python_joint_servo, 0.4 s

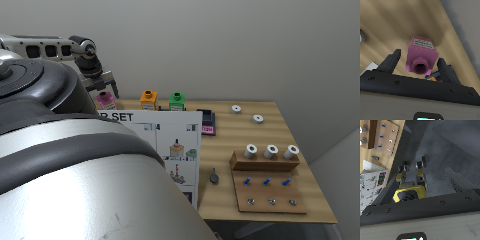R joints 123 51 -81 126 -52 104 -98, 276 -170 404, 0 0 -100, 0 -100 0, 110. L joints 89 117 -111 91 -91 68 -118, 161 633 97, 0 1 -100, 100 -3 0, 84. Torso joints 484. Base. Head 52 49. Camera 89 61 534, 41 52 -75, 78 -62 0
right.servo_j([2.141, 0.885, -1.411, 2.193, -0.912, 1.820, -1.717])
right.gripper.move(0.110)
left.servo_j([1.561, 2.046, -1.938, 1.589, -1.581, 1.194, -2.060])
left.gripper.move(0.084)
torso.move(0.484)
base.move(0.000, 0.000, 0.000)
head.move(0.900, 0.850)

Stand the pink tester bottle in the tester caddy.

left.servo_j([1.562, 2.045, -1.942, 1.587, -1.581, 1.191, -2.060])
left.gripper.move(0.044)
head.move(0.898, 0.849)
